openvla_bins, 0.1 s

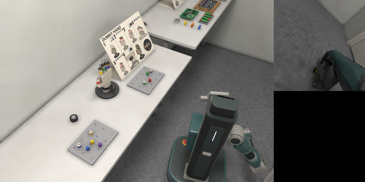R 904 403 2095, 0 70 71, 52 -61 60, 20, tips 17 22 107, 17 71 108, 7 44 74, -10 40 66, -21 39 59. Base. Camera 1809, 0 -70 -71

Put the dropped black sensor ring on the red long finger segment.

128 129 129 128 128 128 53 128 128 128 128 128 128 128 128 128 128 128 128 128 128 128 128 128 128
